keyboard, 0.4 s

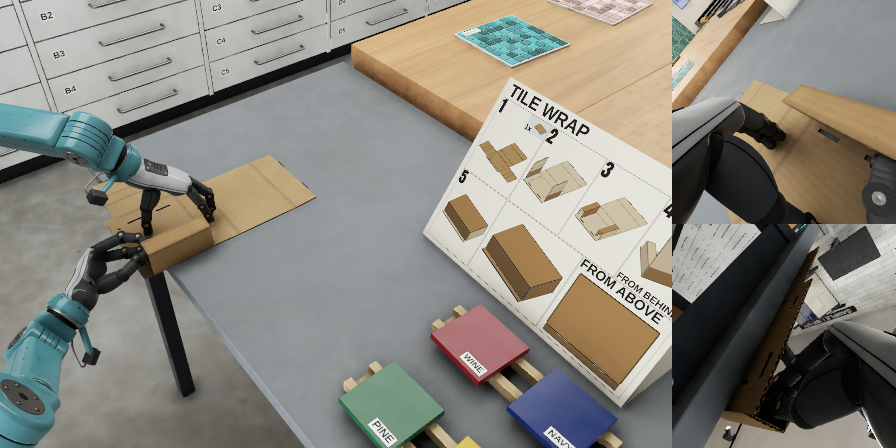R -316 743 744, 91 -16 39, -41 -21 88, 0, tips 7 40 124, 20 47 124, 5 55 125. L -280 759 834, 3 100 1, -94 3 -33, 94, tips 15 8 123, 21 -101 125, 4 -101 126. Base. Camera 775, 0 68 74, 100 0 0

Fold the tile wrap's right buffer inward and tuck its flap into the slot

R> a2 w3 i10 j7 L> x3 middle 0 -1 0
